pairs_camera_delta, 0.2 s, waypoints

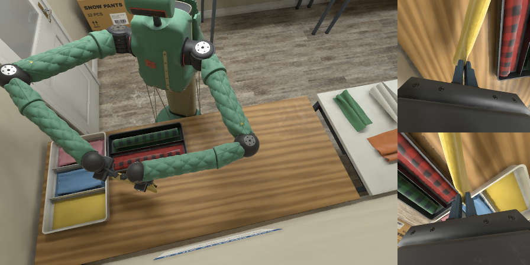R -458 214 1078, -1 42 91, -24 88 -41, 9. L -260 259 1057, 0 43 90, 23 -88 42, 5. Base. Camera 1272, 1 -43 -90

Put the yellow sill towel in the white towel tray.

R: position x=-27 y=+24 z=-11 rotation rx=+0.1 ry=-1.3 rz=-2.7 grip=-4 | L: position x=-25 y=+14 z=-8 rotation rx=-0.4 ry=-1.3 rz=-2.2 grip=-5 | base forward=+0 left=+0 turn_left=+0.0
